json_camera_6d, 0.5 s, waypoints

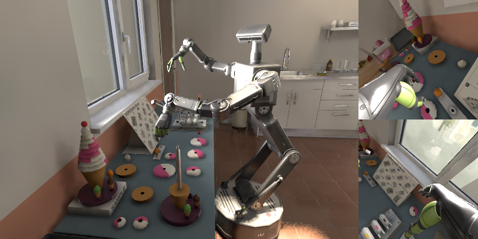R -15 -375 1595, 7 98 17, -98 10 -19, 96, tips 15 -12 123, 21 106 124, 4 106 125, -13 107 122, -28 104 102. L -108 101 1189, -8 92 39, 34 -34 88, 24, tips 15 -20 125, 15 -74 125, 6 -43 74, -10 -40 66, -21 -39 60. Base. Camera 648, -4 -94 -35
{"right": {"position": [-0.015, -0.375, 1.595], "rotation": [0.201, 0.156, -0.967, -0.977, 0.101, -0.187], "gripper": 0.096, "thumb": [0.015, -0.012, 0.123], "index": [0.021, 0.106, 0.124], "middle": [0.004, 0.106, 0.125], "ring": [-0.013, 0.107, 0.122], "little": [-0.028, 0.104, 0.102]}, "left": {"position": [-0.108, 0.101, 1.189], "rotation": [-0.938, -0.201, 0.283, 0.338, -0.344, 0.876], "gripper": 0.024, "thumb": [0.015, -0.020, 0.125], "index": [0.015, -0.074, 0.125], "middle": [0.006, -0.043, 0.074], "ring": [-0.010, -0.040, 0.066], "little": [-0.021, -0.039, 0.060]}, "base": [0.000, 0.000, 0.000]}

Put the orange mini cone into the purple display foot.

{"right": {"position": [-0.015, -0.375, 1.595], "rotation": [0.201, 0.156, -0.967, -0.977, 0.100, -0.187], "gripper": 0.096, "thumb": [0.015, -0.012, 0.123], "index": [0.021, 0.106, 0.124], "middle": [0.004, 0.106, 0.125], "ring": [-0.013, 0.107, 0.122], "little": [-0.028, 0.104, 0.102]}, "left": {"position": [-0.122, 0.101, 1.222], "rotation": [-0.935, -0.203, 0.291, 0.346, -0.342, 0.873], "gripper": 0.024, "thumb": [0.015, -0.019, 0.125], "index": [0.015, -0.074, 0.125], "middle": [0.006, -0.043, 0.074], "ring": [-0.010, -0.040, 0.065], "little": [-0.022, -0.039, 0.059]}, "base": [0.000, 0.000, 0.000]}
